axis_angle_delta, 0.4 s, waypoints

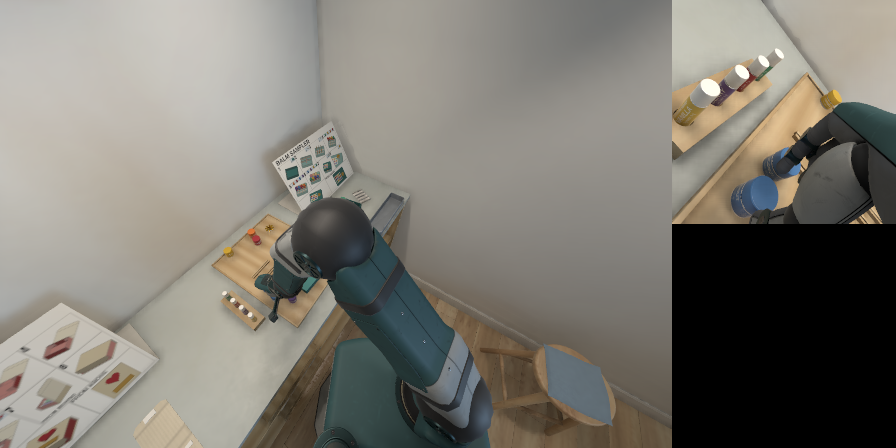R 282 450 61, 10 -4 -99, 33 94 0, 25, tips 15 19 125, 15 75 126, 6 43 74. Base. Head 9 51. Camera 15 185 815, 62 10 -78, 16 -99 0

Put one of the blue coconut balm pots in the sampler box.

position: 0.0 0.0 -1.2; rotation: 0.57 0.66 0.49 0.2; gripper: 1.3; thumb: 0.0 0.8 0.0; index: 0.0 -0.9 0.0; middle: 0.0 0.0 -0.1
base: 0.0 0.0 0.0
